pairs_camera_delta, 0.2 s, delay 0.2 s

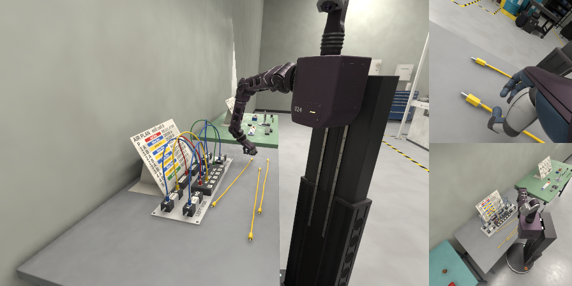R 221 77 1348, 4 88 48, 90 17 -40, 10, tips 14 24 91, 14 56 91, 5 37 62, -9 34 55, -18 33 50. Base. Camera 541, 2 -95 -31

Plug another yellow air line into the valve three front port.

position x=+10 y=+4 z=+12 rotation rx=+0.4 ry=-1.1 rz=-1.7 thumb thumb_x=+0 thumb_y=-1 thumb_z=+0 index index_x=+0 index_y=+0 index_z=+0 middle middle_x=+0 middle_y=+0 middle_z=+0 ring ring_x=+0 ring_y=-1 ring_z=+1 little little_x=+0 little_y=+0 little_z=-1 | base forward=+0 left=+0 turn_left=+0.0
